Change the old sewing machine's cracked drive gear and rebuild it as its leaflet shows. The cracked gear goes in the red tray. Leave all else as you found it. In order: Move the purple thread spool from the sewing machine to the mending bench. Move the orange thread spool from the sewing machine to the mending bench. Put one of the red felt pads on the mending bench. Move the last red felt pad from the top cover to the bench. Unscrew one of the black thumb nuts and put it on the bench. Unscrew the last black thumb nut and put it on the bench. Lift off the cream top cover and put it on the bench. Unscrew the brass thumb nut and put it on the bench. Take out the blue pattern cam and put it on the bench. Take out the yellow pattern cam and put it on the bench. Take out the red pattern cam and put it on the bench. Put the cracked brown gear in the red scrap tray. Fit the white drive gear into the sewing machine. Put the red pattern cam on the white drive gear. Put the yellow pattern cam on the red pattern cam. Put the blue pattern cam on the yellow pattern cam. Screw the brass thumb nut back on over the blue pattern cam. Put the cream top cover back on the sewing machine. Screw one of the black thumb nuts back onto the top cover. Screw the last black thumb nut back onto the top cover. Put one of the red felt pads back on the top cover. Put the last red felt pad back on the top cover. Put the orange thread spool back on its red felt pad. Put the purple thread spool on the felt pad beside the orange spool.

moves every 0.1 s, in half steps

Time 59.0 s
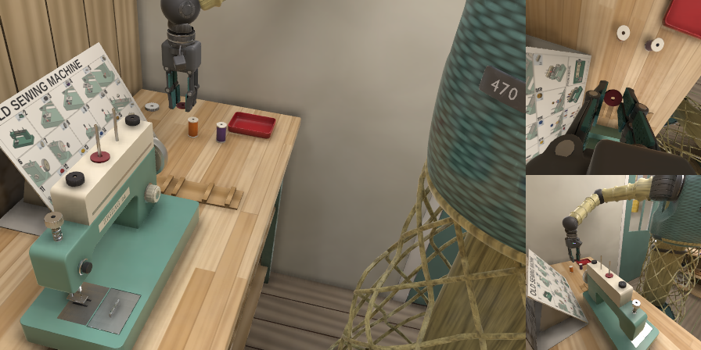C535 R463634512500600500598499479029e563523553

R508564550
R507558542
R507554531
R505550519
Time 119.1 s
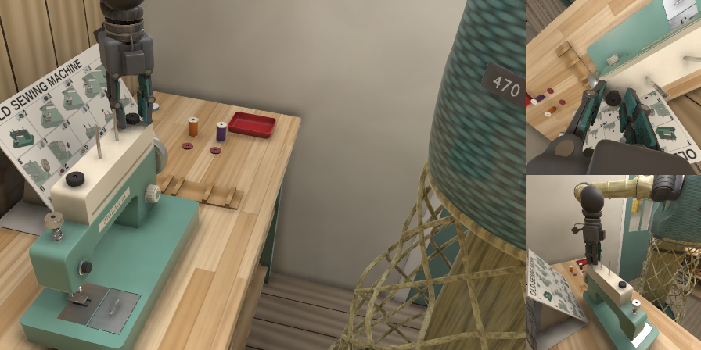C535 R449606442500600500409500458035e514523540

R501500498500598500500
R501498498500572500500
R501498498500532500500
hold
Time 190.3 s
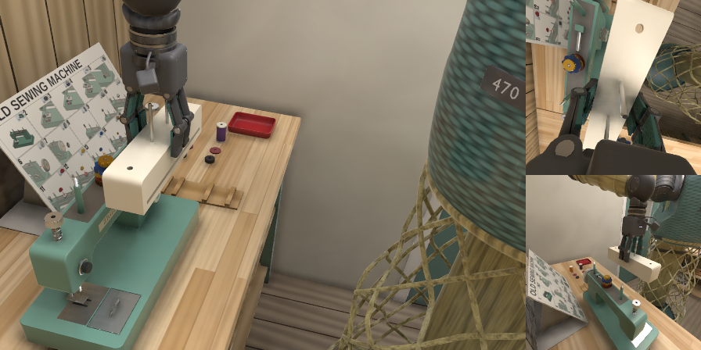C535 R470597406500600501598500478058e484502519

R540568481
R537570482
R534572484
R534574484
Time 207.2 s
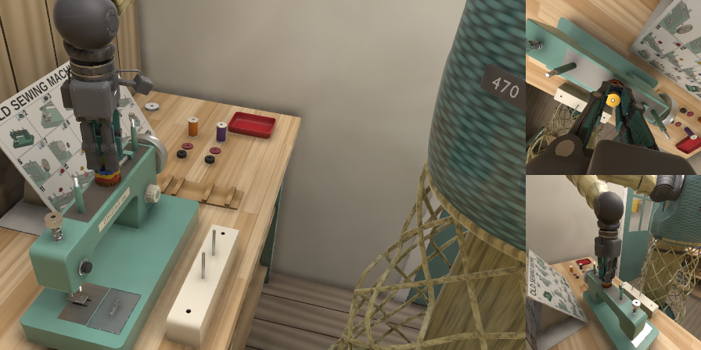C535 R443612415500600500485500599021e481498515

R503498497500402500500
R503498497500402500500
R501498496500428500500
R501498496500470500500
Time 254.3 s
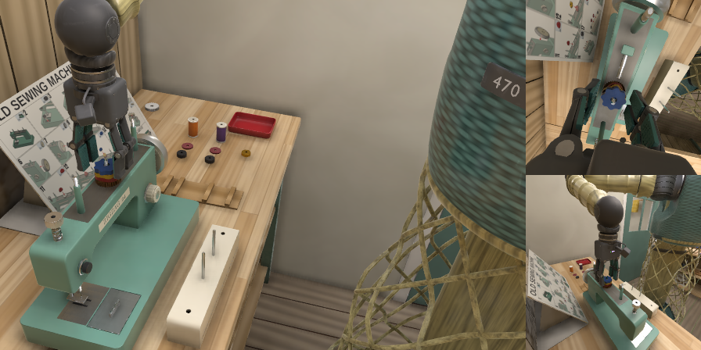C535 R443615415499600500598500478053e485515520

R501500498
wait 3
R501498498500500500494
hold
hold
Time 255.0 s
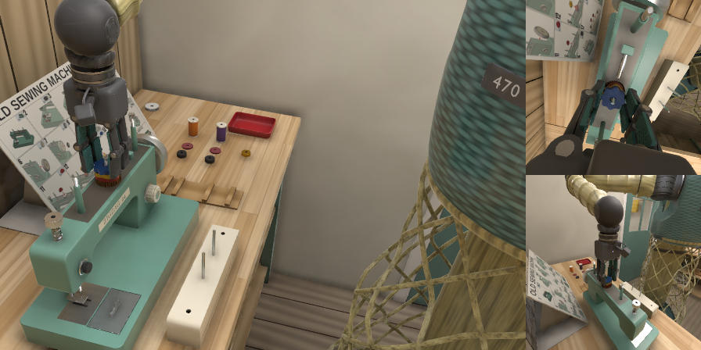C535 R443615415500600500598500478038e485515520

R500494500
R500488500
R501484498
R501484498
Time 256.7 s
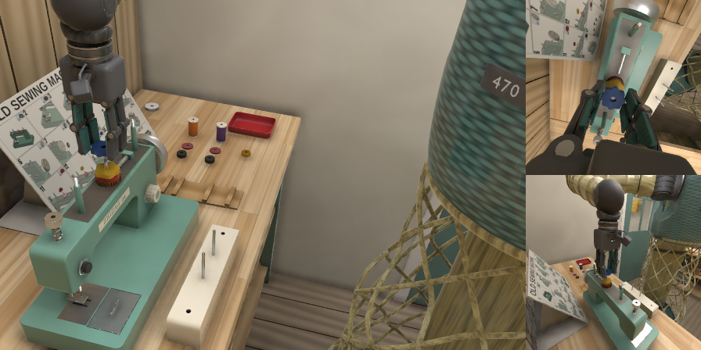C535 R443605416500600500598500478038e488513523

R513454527
R518472552
R524490576
R528500593
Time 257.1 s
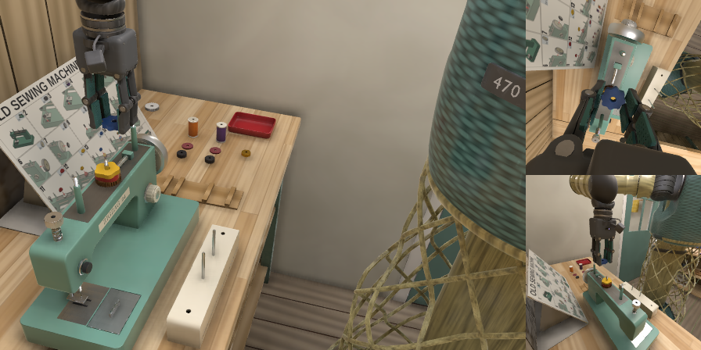C535 R447598427500600500598500478038e501516533

R531502596
R532502594e603524549
R532500592
R532500592
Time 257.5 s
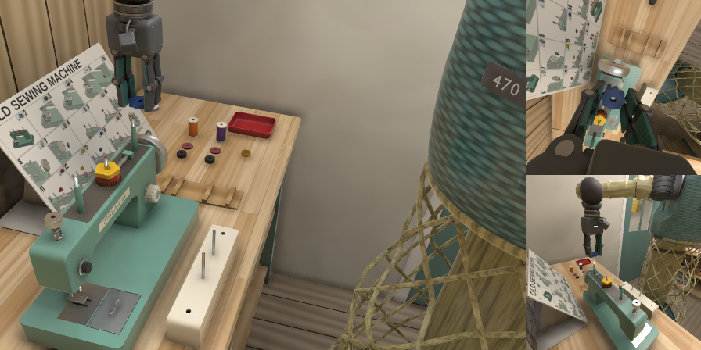C535 R453599449500600499598500478038e524522545

R533502590
R538512588
R542524583
R547536577
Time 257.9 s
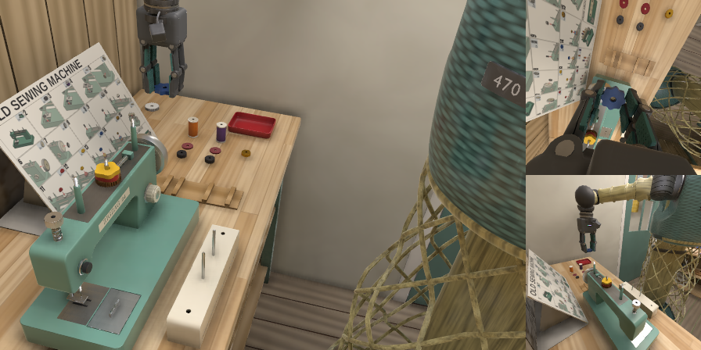C535 R461602469500600499598500478038e548527551

R551548567e586502510
R556556554
R561562548
R563564542
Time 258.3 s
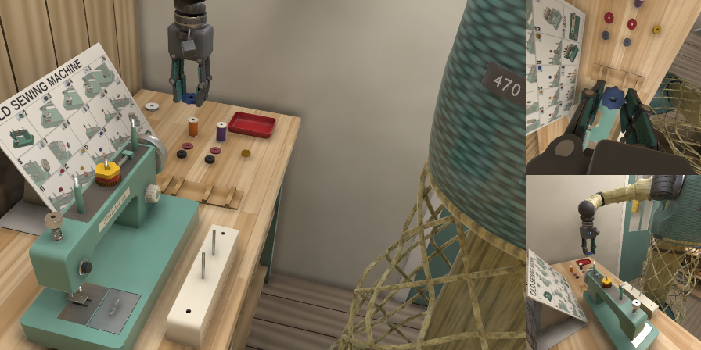C535 R473614482500600500598500478038e566528553

R564568540
R563568538
R561568537
R558566538
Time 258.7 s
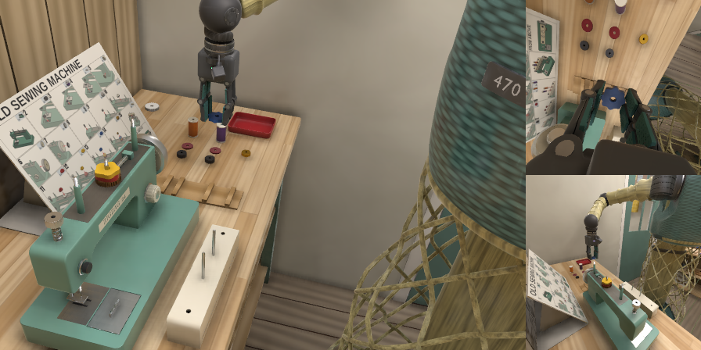C535 R487629491500600500598500478038e580527553

R558564538
R556562533
R545558527e530506495
R531554519
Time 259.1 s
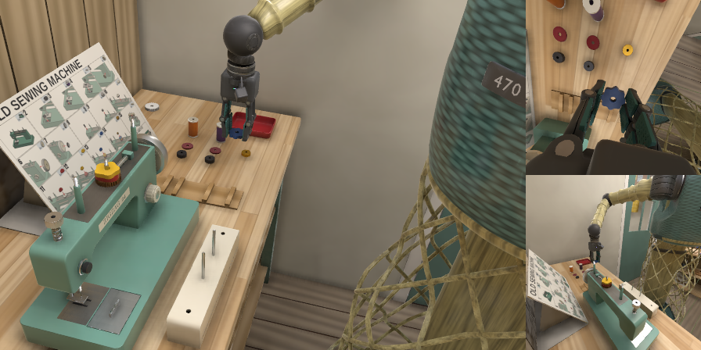C535 R498644499500600500598500478038e589527552

R519552512
R510552508e489518500
R504550506
R501548503
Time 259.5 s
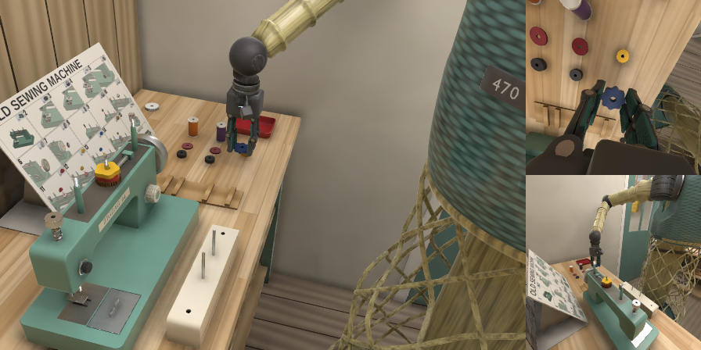C535 R501656501500600500598500478038e587531552

R501546498
R501540498e482522497
R501532498
R500516500
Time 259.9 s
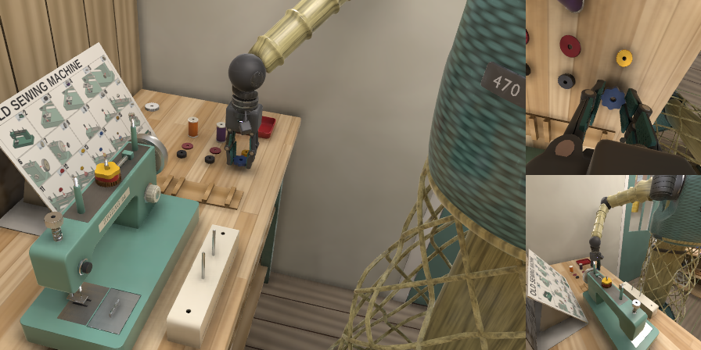C535 R501665501500600500598500478038e583535552

R501504498
R501498498
hold
hold
R501502498
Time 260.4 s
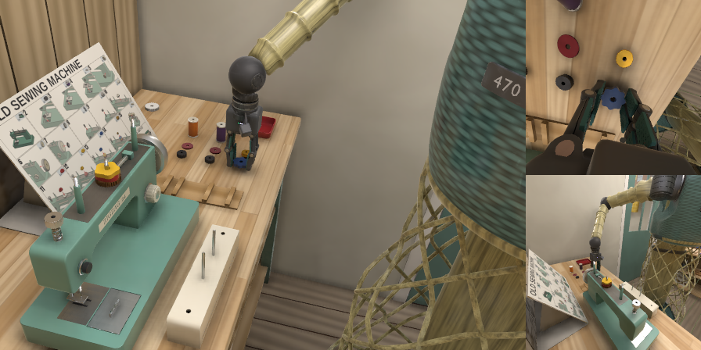C535 R501666501500600500598500478038e583535552

R501506498
R500508500
R500508500
R501510498
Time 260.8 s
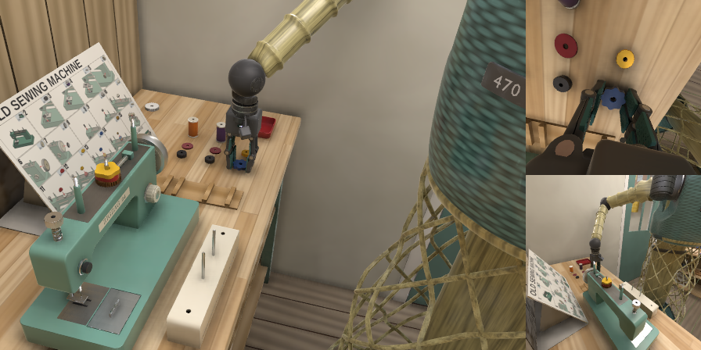C535 R501668501500600500598500478038e582536552

R503508499
hold
R501500498
hold
hold
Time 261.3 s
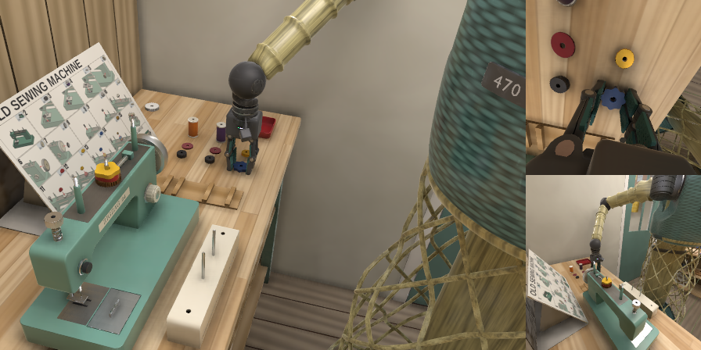C535 R501669501500600500598500478038e581537552

R500498500500498500518
hold
hold
hold
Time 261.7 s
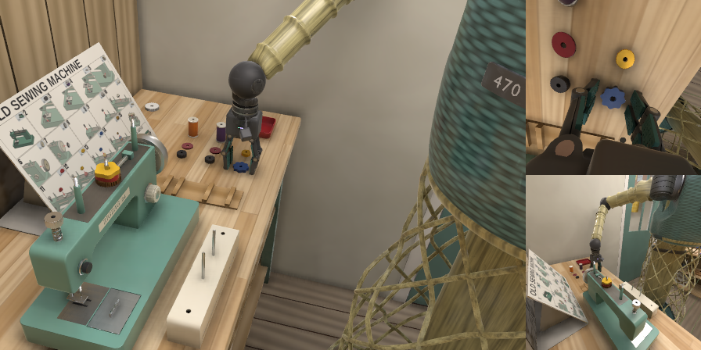C535 R501669501500600500598500479056e581536552

hold
hold
R500484500
R500468500e517490500
R501454498
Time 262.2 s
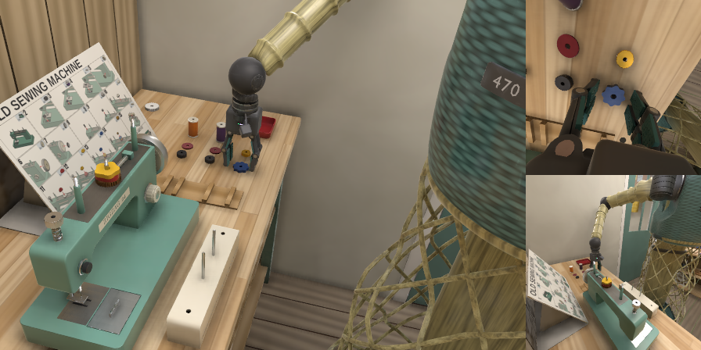C535 R501665501500600500598500479056e583535552

R501444498
R499438497
R496438494e522480498
R488438491
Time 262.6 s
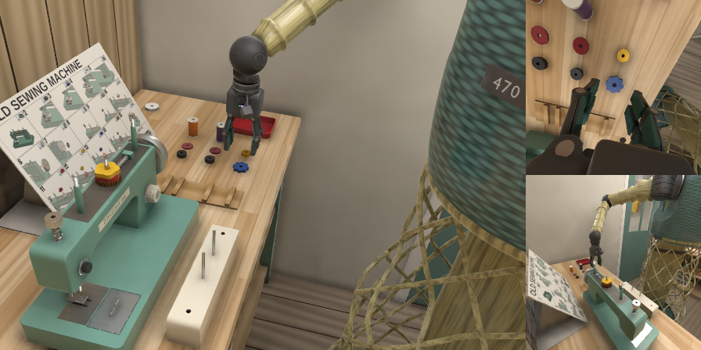C535 R501652500500600500598500479056e588529552

R482440486
R468440479
R455438472e471500503
R445434465
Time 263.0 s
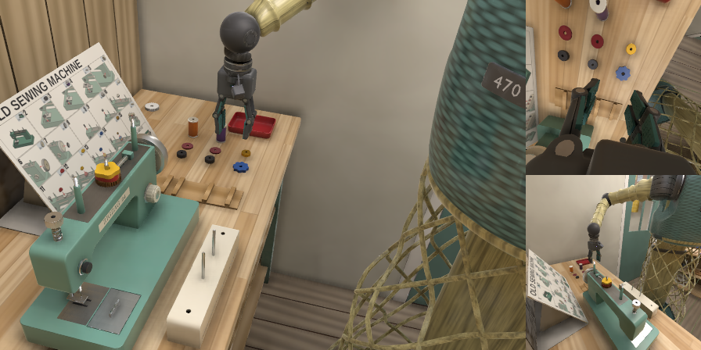C535 R494638496500600500598500479056e586527553

R441430464
R441430459
R442432458
R440434457
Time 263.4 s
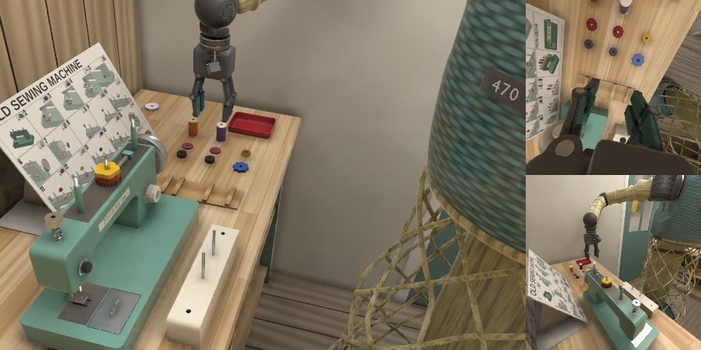C535 R481623488500600500598500479056e575527553

R440436457
R440434455
R443436454
R445442448
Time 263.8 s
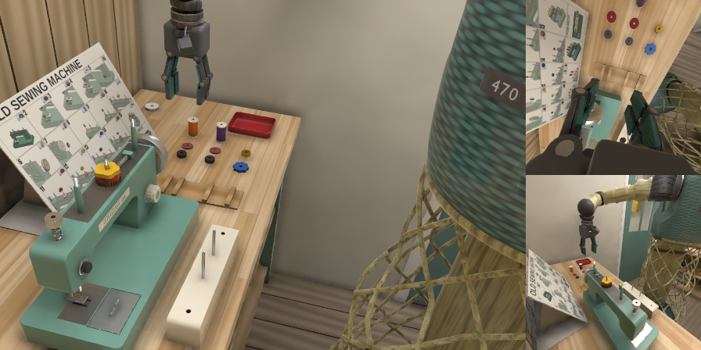C535 R468609478500600500598500479056e560527553

R445448437
R450460426
R453472417
R462482412
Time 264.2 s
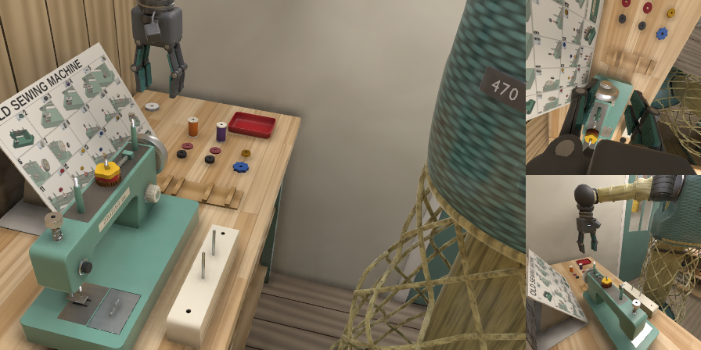C535 R457600462500600500598500479056e539526549

R470490408
R472494407
R475496406500500500500e396470459
R475500406
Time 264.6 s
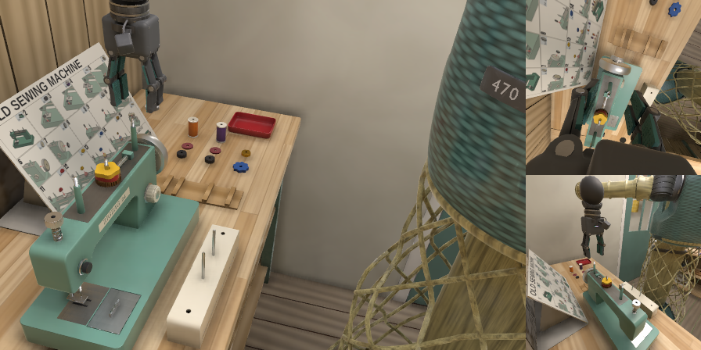C535 R451598442500600501598500479056e516520541

R477502407
R478502414
R481500422
R483506435e436478455
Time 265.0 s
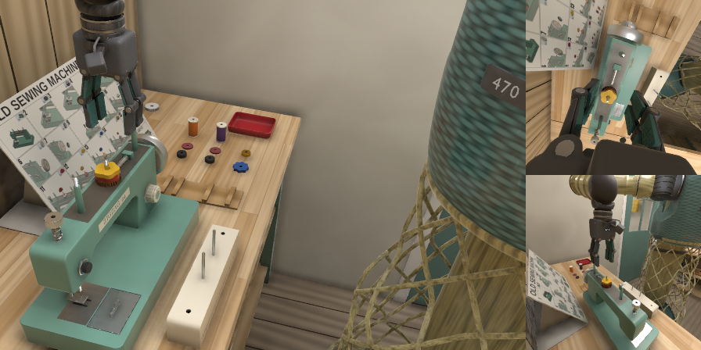C535 R446599423500600501598500479056e495516529

R485514451
R491526468
R497538486
R500540496
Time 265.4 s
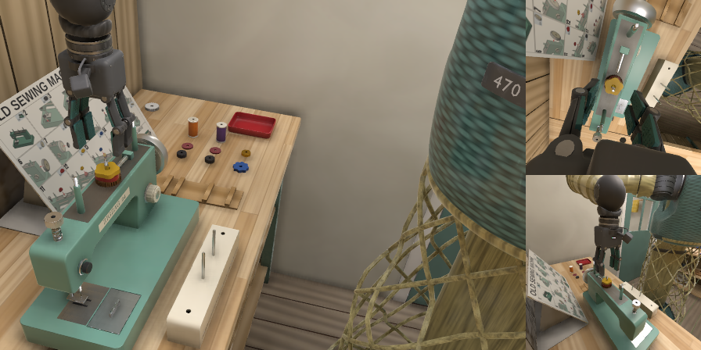C535 R443605415500600501598500479056e487514522

R502540501
R502534501
R501524498
R501512498
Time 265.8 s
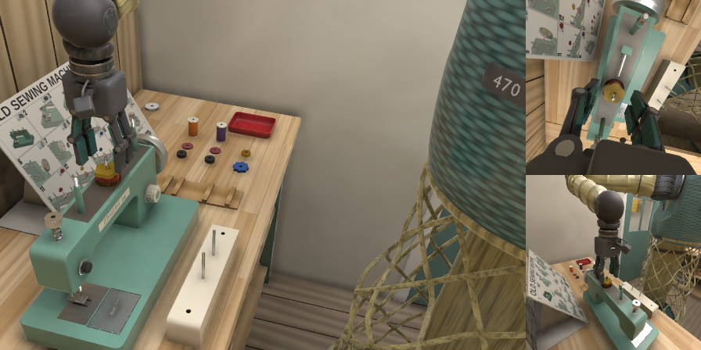C535 R443612415500600500598500479056e485515521

hold
R502500501
hold
R501500498
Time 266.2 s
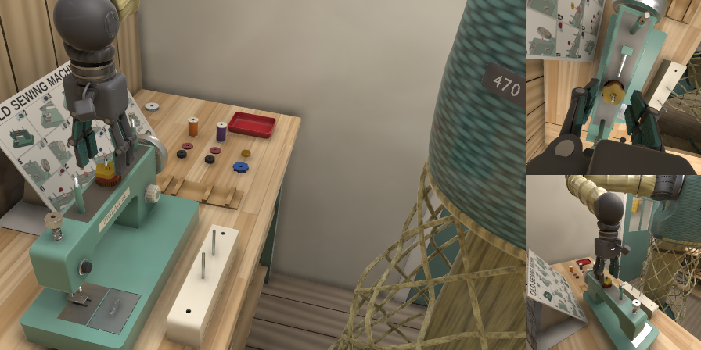C535 R444613416500600500598500479056e485515521

R501504498
R501508498500500500503
R501512498500500500503
R501512498500502500497
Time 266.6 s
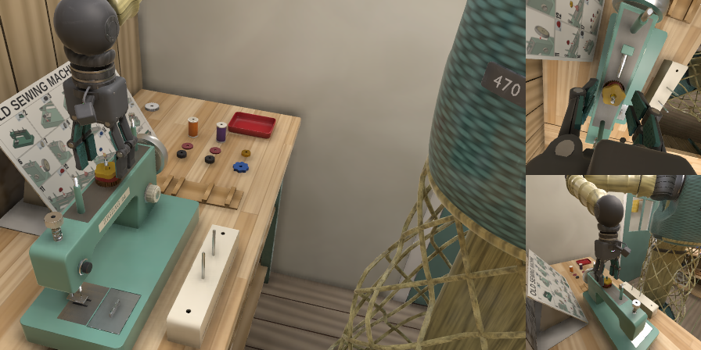C535 R443615415500600500598500479059e484515520

R502510501
R502508501
hold
hold
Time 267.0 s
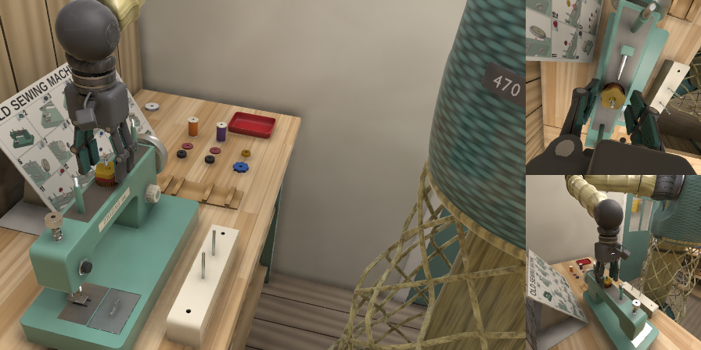C535 R444617415500600500598500478054e484515520

R501500498
hold
R502500501500500500478
hold
hold
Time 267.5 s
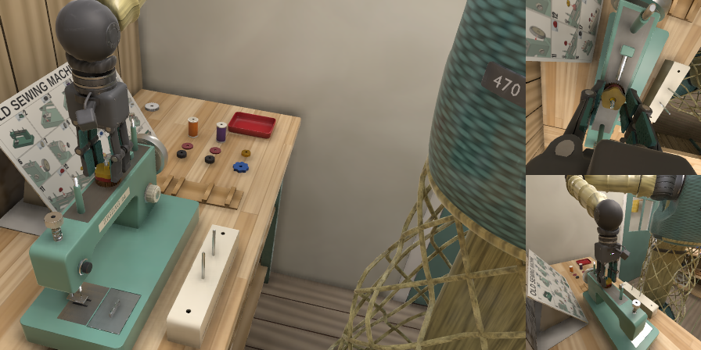C535 R444617416500600500598500478038e484515520

hold
hold
R501498498
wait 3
R501494498
R501488498
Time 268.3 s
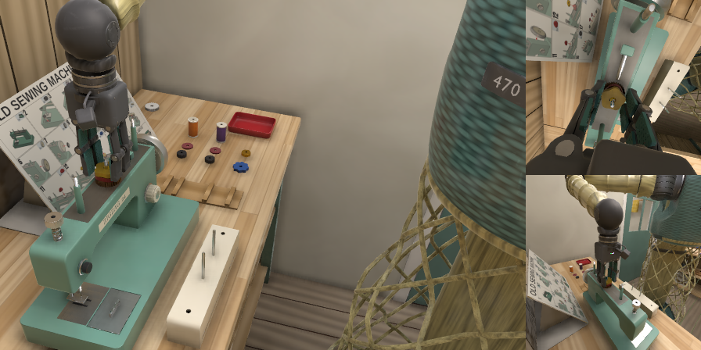C535 R444616415500600500598500478038e484515520

R501484498
R501482498
R503484499
R503484499
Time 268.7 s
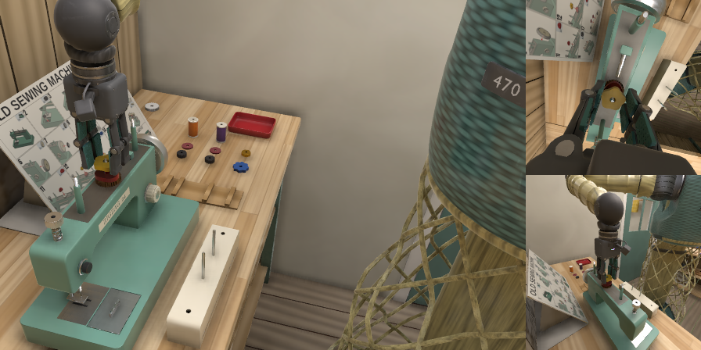C535 R444613415500600500598500478038e485515521

R503484499
R500484500
R500484500
R501484498
